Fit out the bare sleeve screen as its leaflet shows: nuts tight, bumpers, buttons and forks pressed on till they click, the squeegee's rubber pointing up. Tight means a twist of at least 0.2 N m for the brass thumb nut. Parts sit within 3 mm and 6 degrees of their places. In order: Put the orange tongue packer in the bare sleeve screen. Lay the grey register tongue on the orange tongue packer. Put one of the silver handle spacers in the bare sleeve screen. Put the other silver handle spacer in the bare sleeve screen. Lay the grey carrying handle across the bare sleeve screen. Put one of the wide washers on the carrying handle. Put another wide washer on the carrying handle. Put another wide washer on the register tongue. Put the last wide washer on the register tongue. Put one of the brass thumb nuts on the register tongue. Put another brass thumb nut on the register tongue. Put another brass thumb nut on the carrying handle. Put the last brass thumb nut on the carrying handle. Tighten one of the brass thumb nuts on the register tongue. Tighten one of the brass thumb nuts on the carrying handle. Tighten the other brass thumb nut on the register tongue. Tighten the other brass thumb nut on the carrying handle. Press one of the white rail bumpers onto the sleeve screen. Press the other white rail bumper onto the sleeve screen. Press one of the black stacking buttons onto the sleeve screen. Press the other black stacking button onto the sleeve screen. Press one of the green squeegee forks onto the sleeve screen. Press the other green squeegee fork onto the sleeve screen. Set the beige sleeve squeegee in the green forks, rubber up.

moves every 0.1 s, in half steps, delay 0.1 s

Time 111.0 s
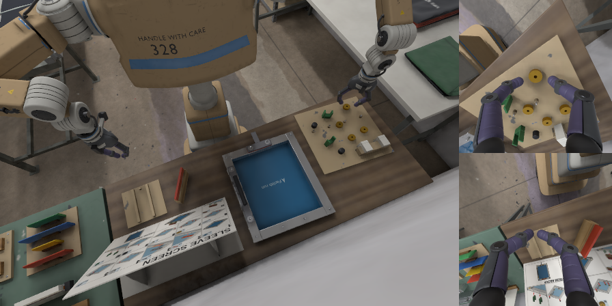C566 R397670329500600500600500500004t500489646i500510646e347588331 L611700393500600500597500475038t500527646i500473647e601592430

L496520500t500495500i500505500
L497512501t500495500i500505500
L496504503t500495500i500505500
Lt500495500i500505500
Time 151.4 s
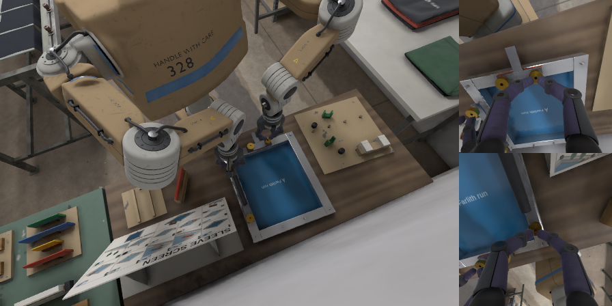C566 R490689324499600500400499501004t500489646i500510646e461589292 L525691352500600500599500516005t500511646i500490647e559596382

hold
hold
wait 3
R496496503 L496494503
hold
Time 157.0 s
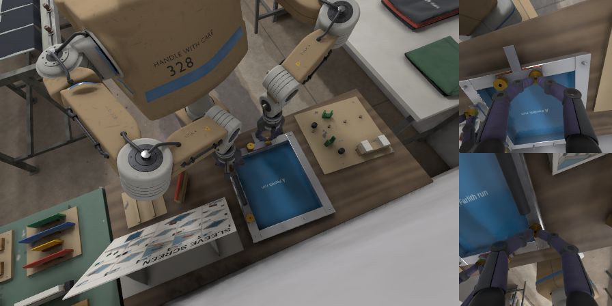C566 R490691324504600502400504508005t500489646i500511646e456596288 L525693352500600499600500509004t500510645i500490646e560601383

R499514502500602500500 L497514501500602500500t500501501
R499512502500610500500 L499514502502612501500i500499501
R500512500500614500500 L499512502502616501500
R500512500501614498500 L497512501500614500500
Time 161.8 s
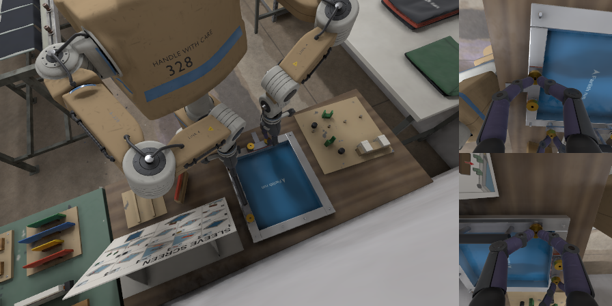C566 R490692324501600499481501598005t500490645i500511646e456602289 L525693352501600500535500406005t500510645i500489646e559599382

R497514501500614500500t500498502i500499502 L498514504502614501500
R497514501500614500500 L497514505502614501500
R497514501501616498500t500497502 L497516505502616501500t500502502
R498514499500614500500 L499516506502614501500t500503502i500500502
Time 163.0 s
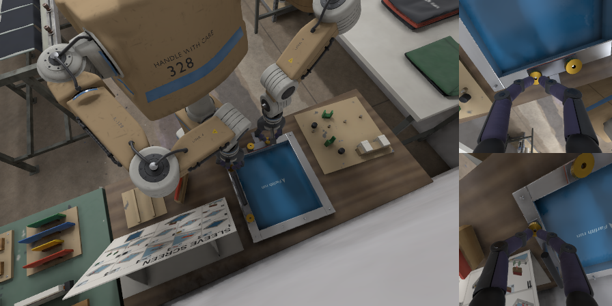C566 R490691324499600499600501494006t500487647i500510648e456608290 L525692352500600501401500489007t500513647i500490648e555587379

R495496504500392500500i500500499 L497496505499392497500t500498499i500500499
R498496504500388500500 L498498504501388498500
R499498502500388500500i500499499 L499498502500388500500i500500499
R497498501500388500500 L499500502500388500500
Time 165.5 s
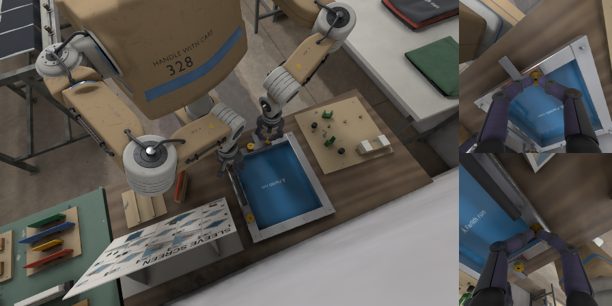C566 R490692324501600500415501553004t500490645i500510646e457599289 L525693352501600500593499462006t500511645i500489646e560605384

R495512502502614501500 L497514501502614501500t500500501
R495512502502614501500 L497514501502614501500
R496512503502612501500i500501501 L496514503500612500500t500500502
R496512503501614503500i500501502 L496514503499614502500i500501502
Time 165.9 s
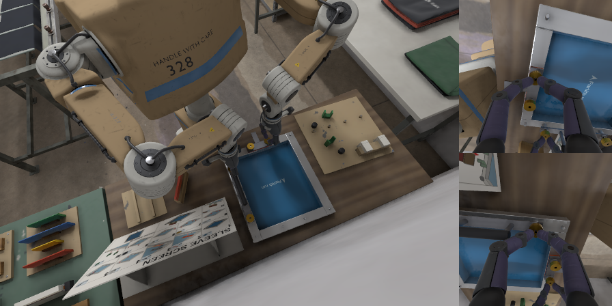C566 R490692324501600500482500598004t500490645i500510646e456604289 L525693352501600500534500406006t500510645i500489646e560600383

R496512503502612501500t500498502 L496514503502612501500
R496512503502614501500 L495514504502614501500
R496512503502614501500 L495514504502612501500
R496512503502614501500 L495516504502614501500t500502501i500502501
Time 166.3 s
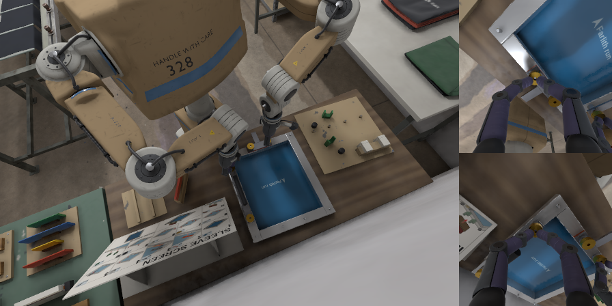C566 R490691324500600500561500579003t500489646i500509646e455609289 L525693352500600500453500412005t500510646i500489647e559596381

R496514503500612500500 L495516504500612500500
R496514503500612500500i500503501 L495516504500612500500
R496512503500614500500 L495514504502614501500
R498508504500590500500 L497510505502590501500t500503502
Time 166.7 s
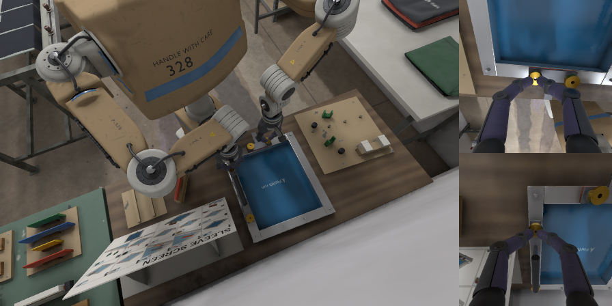C566 R490691324500600499598500519003t500489646i500509646e455610290 L525693352501600500406501465005t500510646i500489647e557592380

R498496504499542502500i500503502 L497498505501542503500
R500492504499488502500 L497494505501486503500
R500492504497434501500 L495494504500432500500i500502500
R497494505496400503500t500500499i500501500 L496496503498402499500t500499499i500500499
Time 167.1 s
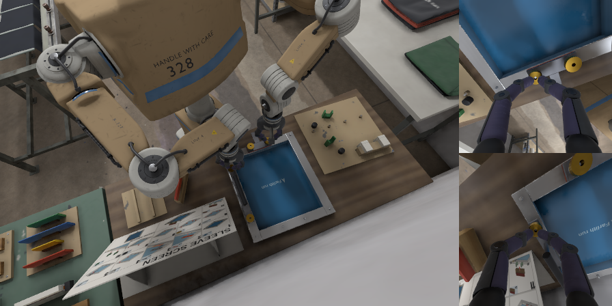C566 R490691324498600499599502485007t500488647i500512648e456608290 L525693352500600501400500497006t500512648i500490648e557590380

R495496504496390503500t500501499i500499499 L496498503498392499500i500499499
R499498502498390504500 L499498502500390500500
R500498500498388504500i500498499 L499498502500388500500t500499499
R499498502496390503500 L499498502501390498500
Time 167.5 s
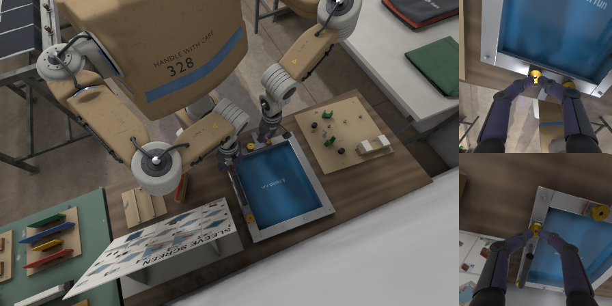C566 R490691324499600495573504568006t500489646i500511647e459604291 L525692352500600500439500420005t500511647i500490647e560596382

R499498502497390501500 L499498502501390498500
R496498503500386500500 L496498503500386500500
R497498501500390500500 L497498501498388499500
R497498501500392500500 L499498502501390498500
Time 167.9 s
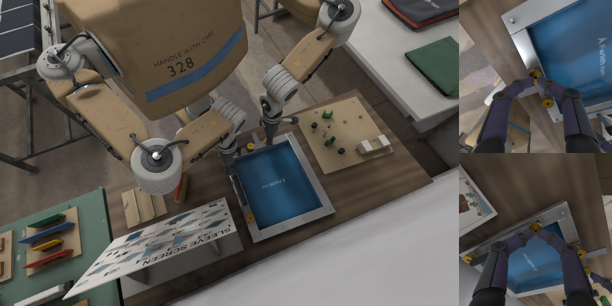C566 R490691324503600495499505600005t500489646i500511647e458601290 L525692352500600500518500402005t500511646i500490647e560601384

R497498501500388500500 L499500502501388498500
R497498501500388500500 L499498502500388500500
R497498501500386500500 L499498502498388499500
R497498501500388500500 L498498504498388499500
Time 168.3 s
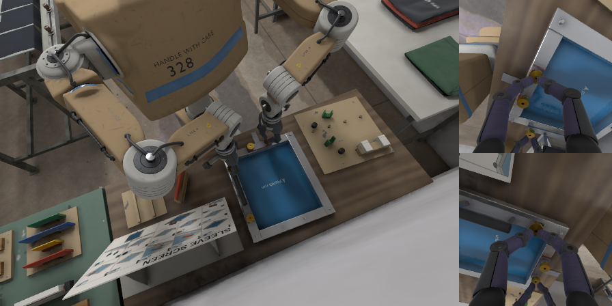C566 R490691324506600498433505574005t500489646i500510647e457599289 L525692352500600501579500439005t500511646i500490647e560605385

R497496501500388500500 L499498502500388500500
R497502501500412500500 L497504501500414500500
R499514502501458498500 L497514501500460500500
R499516502501514498500 L498516504500514500500
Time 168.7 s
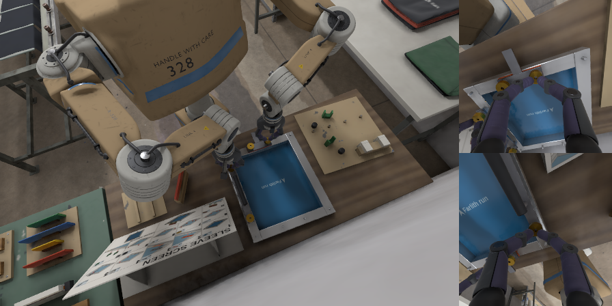C566 R490691324505600502400505507005t500489646i500510647e456596287 L525693352500600500599500510005t500511646i500490647e560609386

R499514502500570500500i500501501 L498514504500568500500
R500512500500602500500 L499514502502602501500
R500512500500612500500 L499514502502614501500
R500512500500614500500 L499514502500614500500
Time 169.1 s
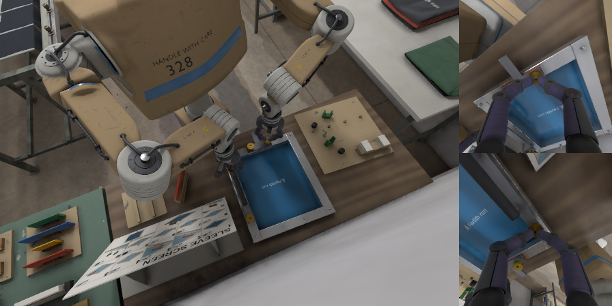C566 R490692324507600499414506551005t500489646i500510645e456600288 L525693352500600500593500463005t500510645i500489646e560607385

R500512500500616500500i500501502 L499514502500616500500t500501501
R498512499500614500500 L497514501502614501500
R498512499500616500500 L497514501502616501500t500502502i500500502
R498512499500614500500 L496514503502612501500
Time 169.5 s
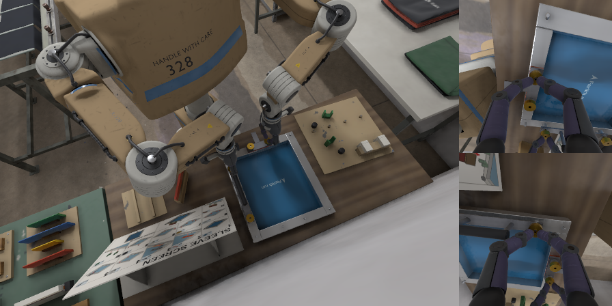C566 R490692324504600495482506598005t500489646i500510645e457605290 L525693352500600500534500406005t500510645i500489646e560603384

R498512499500614500500i500502503 L496514503500614500500i500501502
R496512498500616500500 L496514503500616500500t500503502
R496512498500612500500t500501500 L496514503502612501500
R496512498500614500500 L496514503502614501500
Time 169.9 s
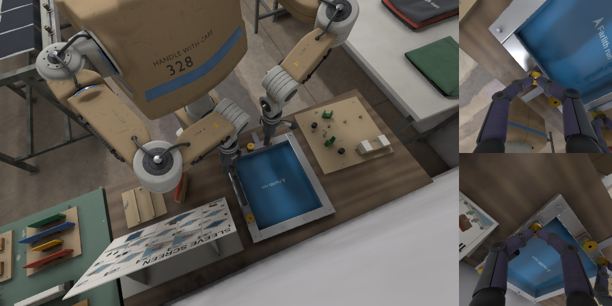C566 R490692324499600494561505579004t500488646i500509646e458607292 L525693352501600500454500411005t500510646i500489646e559598382

R494512499500614500500i500503503 L496514503500614500500t500503502
R494512499500614500500i500504503 L496514503500614500500t500504502i500501501
R494512499500614500500t500502500 L496514503502614501500
R493506501499590502500 L496508503502590501500
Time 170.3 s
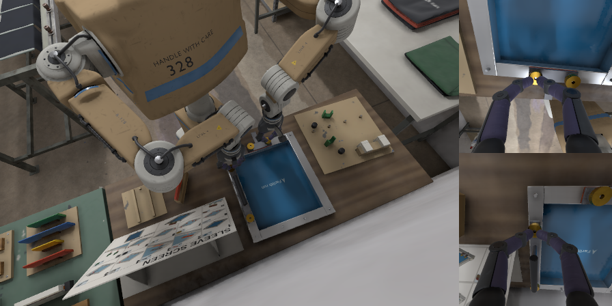C566 R490692324495600497598505519004t500488646i500509646e458607292 L525693352501600500407501465004t500510646i500489647e558595381

R495496502499544502500i500505504 L496498503500546500500
R495492502497488501500 L495494504499490502500t500504502i500501501
R496492503497434501500t500499500i500505503 L495494504499434502500t500504502
R497496505496400503500i500504501 L496496503500400500500t500499500
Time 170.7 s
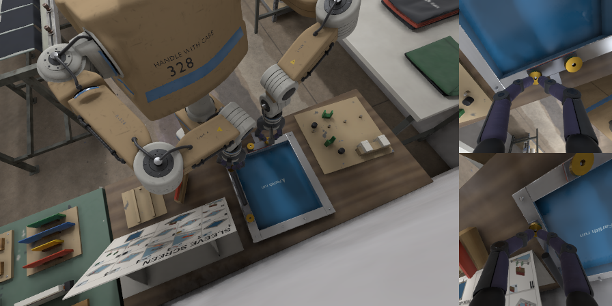C566 R490691324494600498600506494005t500490646i500511649e459605292 L525693352500600500401500490007t500513648i500490648e559593381

R497498505498392504500 L498498504501392498500t500498498i500500499
R496498503499412502500i500502499 L499498502501412498500t500497498
R497498501499460502500i500501499 L499498502498460499500i500499499
Ri500498498
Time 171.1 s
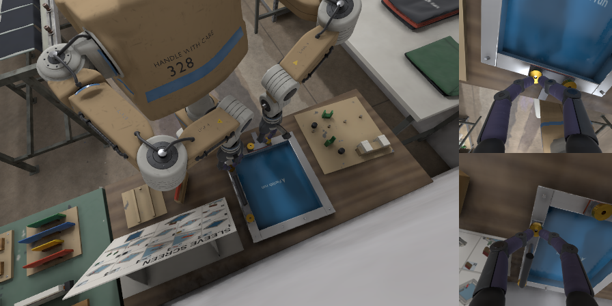C566 R490691324496600493582507557008t500489646i500514649e461603294 L525692352500600500428500430005t500512646i500490647e559597382

Ri500497498 L499498502500500500500
L499498502
hold
R499498502500476500500i500499500 L496498503500476500500
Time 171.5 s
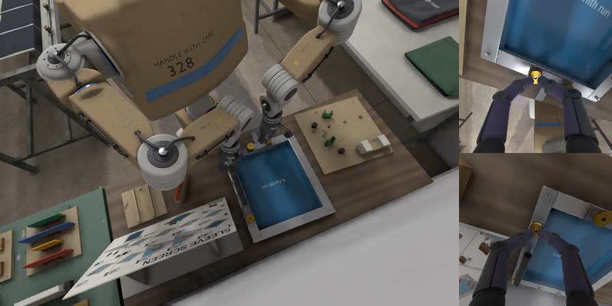C566 R490691324495600493581508558006t500489646i500512647e461603294 L525692352500600500429500429006t500511646i500489647e560597382

R499498502503432504500 L497498501500430500500
R497498501505400507500 L499498502500398500500
R497498501504392509500 L499498502501392498500
R499498502504390509500 L499498502501390498500
